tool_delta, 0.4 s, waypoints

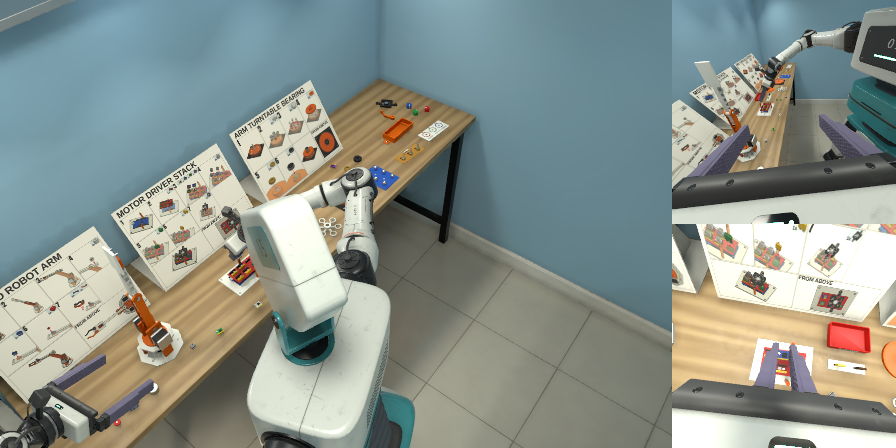R -370 1303 1124, -39 87 30, 62 1 79, 19. L -496 1045 573, 45 41 79, 88 -4 -48, 128. Base. Camera 1403, -3 72 69, 100 4 0

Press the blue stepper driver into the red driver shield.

R489505527498501502490 L500500500
